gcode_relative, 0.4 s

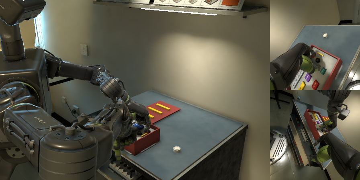R 322 -144 105, 1 0 -100, 37 93 0, 24, tips 15 20 124, 15 74 125, 7 44 74, -10 40 66, -22 39 60. L 432 26 72, 1 1 -100, -100 1 -1, 25, tips 15 -19 124, 15 -75 125, 6 -43 74, -10 -40 65, -21 -39 59. Base. Camera 202 -884 640, 21 90 -38, 97 -24 -2

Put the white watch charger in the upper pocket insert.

T1 G91 G1 X0.0 Y0.0 Z0.0 A0.0 B0.0 C0.0 S23.5
T2 G91 G1 X-1.0 Y-0.1 Z15.7 A0.0 B0.0 C0.0 S25.2
T2 M100 (thumb) 0.1 -0.9 0.0
T2 M100 (ring) 0.0 0.0 1.1
